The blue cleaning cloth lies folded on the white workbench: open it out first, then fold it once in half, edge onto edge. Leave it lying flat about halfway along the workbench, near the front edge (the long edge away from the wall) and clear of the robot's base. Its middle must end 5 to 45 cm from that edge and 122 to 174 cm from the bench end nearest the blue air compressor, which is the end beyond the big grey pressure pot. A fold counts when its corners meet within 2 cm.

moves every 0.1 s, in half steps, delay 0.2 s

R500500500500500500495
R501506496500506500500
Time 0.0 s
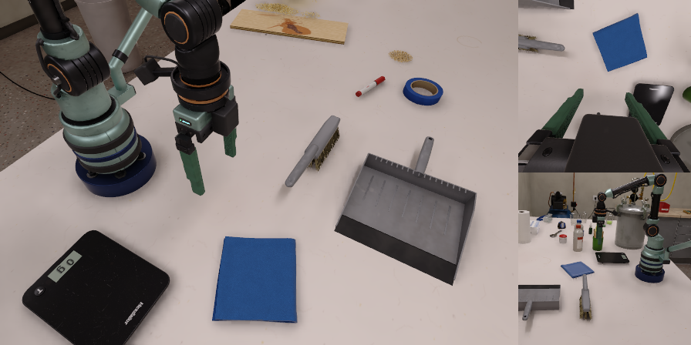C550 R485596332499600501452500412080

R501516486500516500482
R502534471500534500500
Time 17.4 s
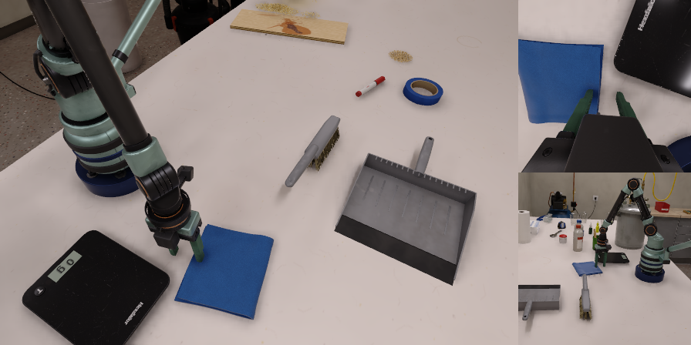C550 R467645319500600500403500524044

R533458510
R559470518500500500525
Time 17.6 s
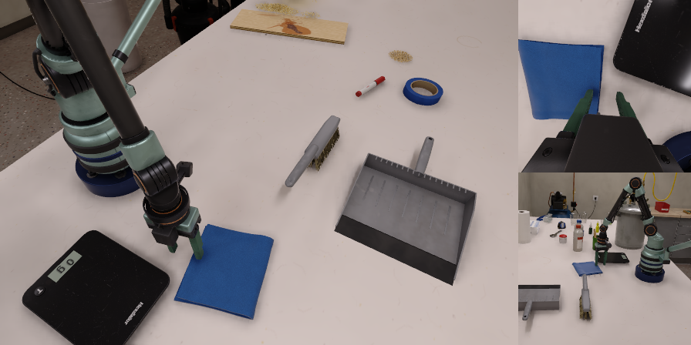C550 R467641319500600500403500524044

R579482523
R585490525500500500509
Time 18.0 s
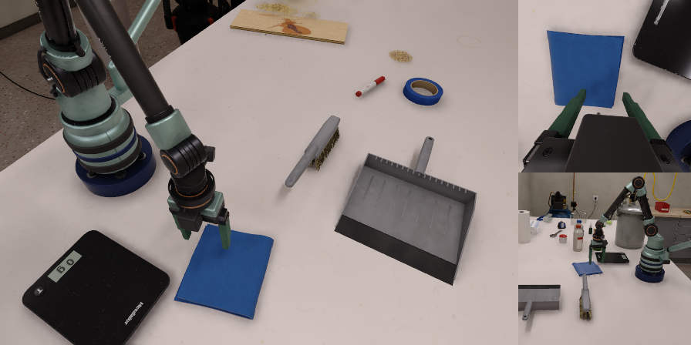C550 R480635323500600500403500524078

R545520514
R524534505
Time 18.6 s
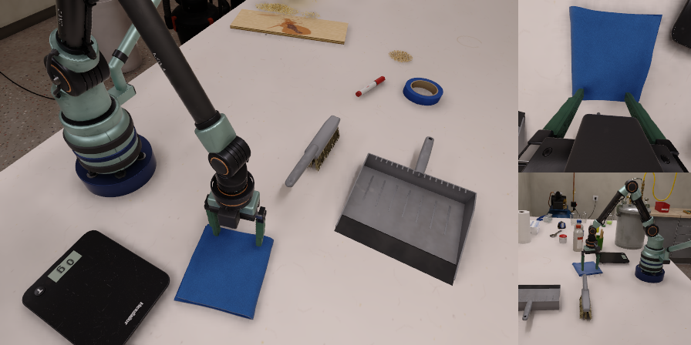C550 R492641327500600500403500524078

R500500500
hold
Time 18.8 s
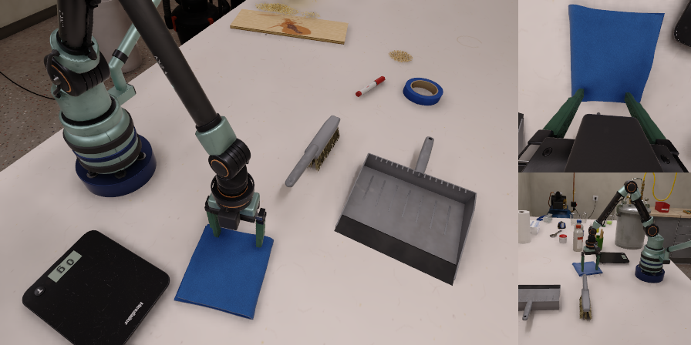C550 R492642327500600500403500524078

R500500500
R497502500
R493506502
R490508503
R493508502
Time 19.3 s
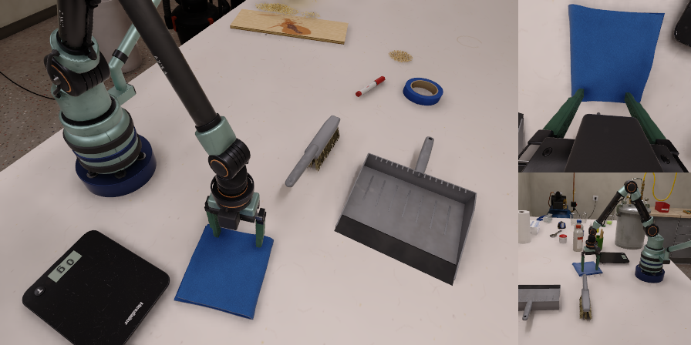C550 R492642327500600500403500524078

R496510502
R499512502
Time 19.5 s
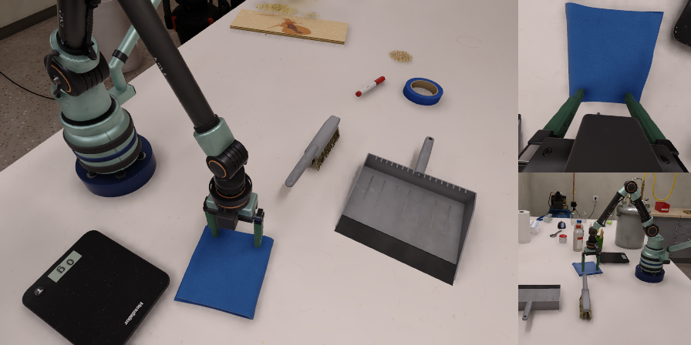C550 R491643327500600500403500524078

R500512500
R500512500
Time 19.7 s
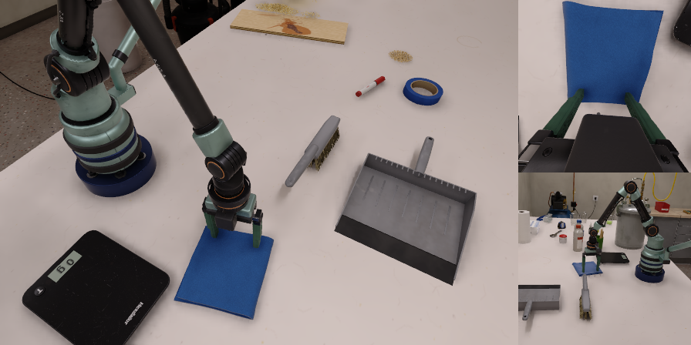C550 R491644327500600500403500524078

R500512500
R500498500
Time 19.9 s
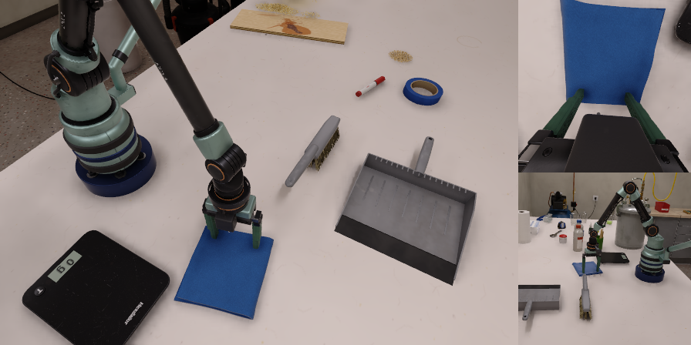C550 R491645327500600500403500524078

hold
hold
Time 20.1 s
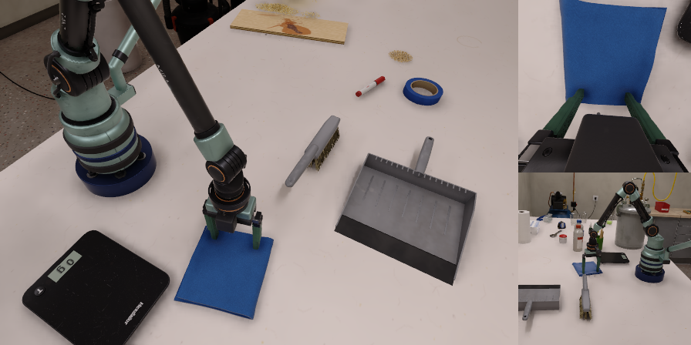C550 R491646327500600500403500524078

hold
hold
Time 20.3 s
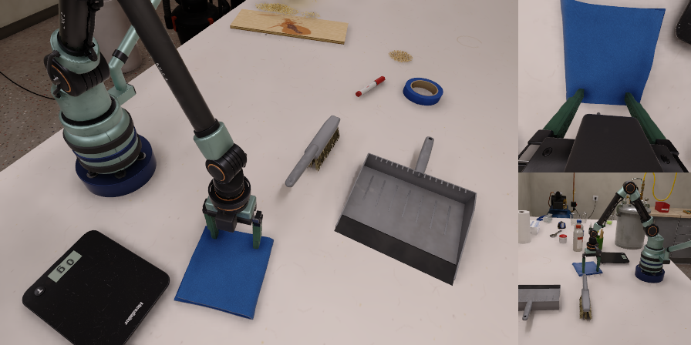C550 R491645327500600500403500524078

hold
R500502503500502500500
R500502510
R499502524500502500500
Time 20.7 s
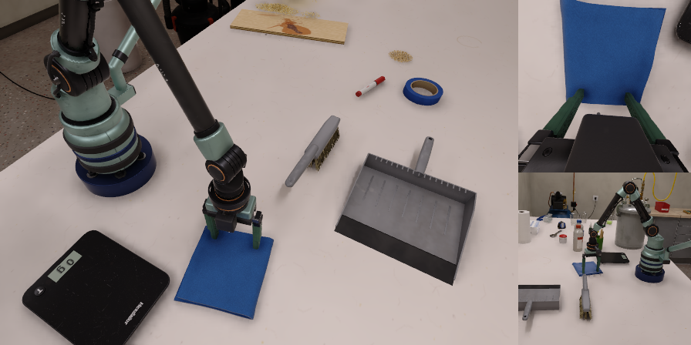C550 R491645327500600500403500525078

R497502543500504500500
R495502562500506500500
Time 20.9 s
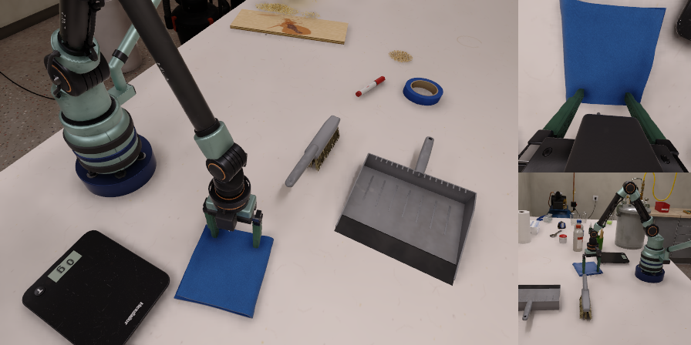C550 R491645328500600500403500525078

R495502579500508500500
R496502588500510500500
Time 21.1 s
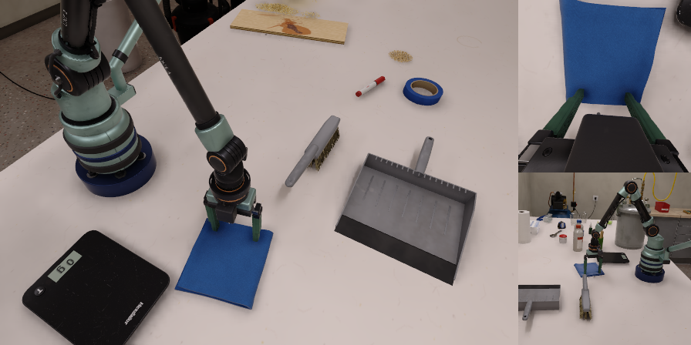C550 R490645333500600500404500527078

R495502592500510500500
R494502594500510500500
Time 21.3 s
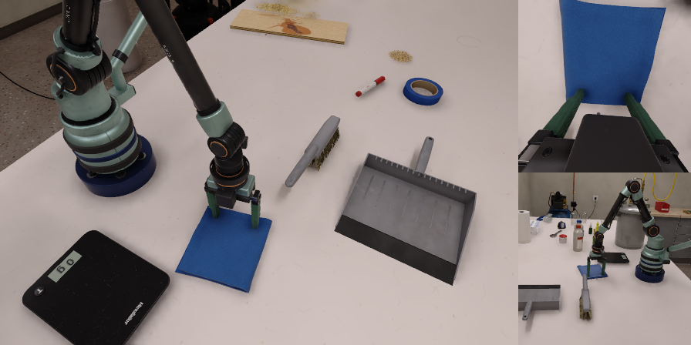C550 R490645342500600500405500530078

R494502594502510501500
R492502592500508500500
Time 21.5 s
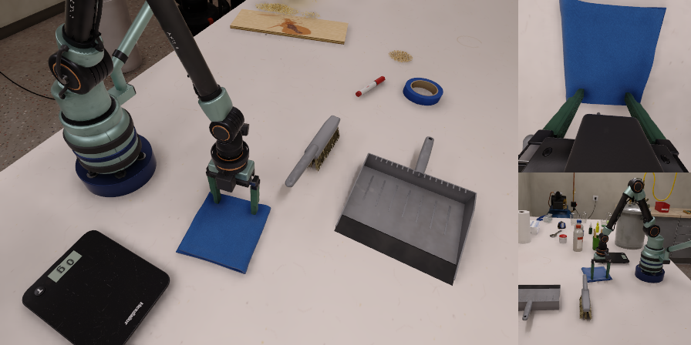C550 R489645351500600500406500533078

R491502591500508500500
R488502591500508500500
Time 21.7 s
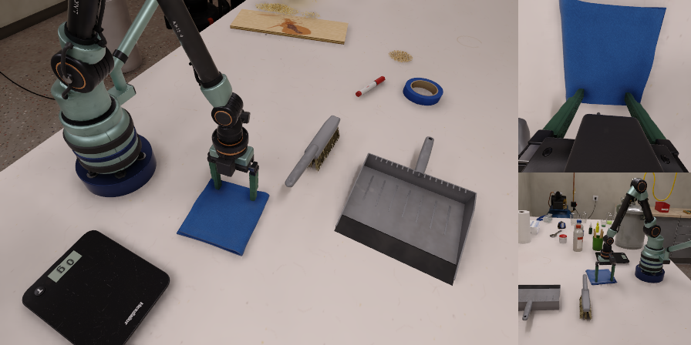C550 R489645358500600500407500536078

R486502593500508500500
R486502593500506500500
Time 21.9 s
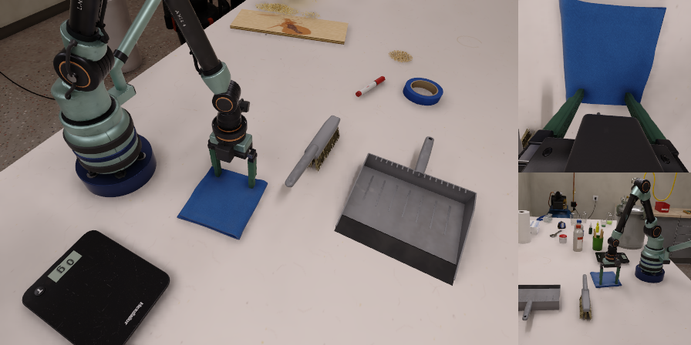C550 R488645367500600500408500538078

R484502593500506500500
R482502592500506500500
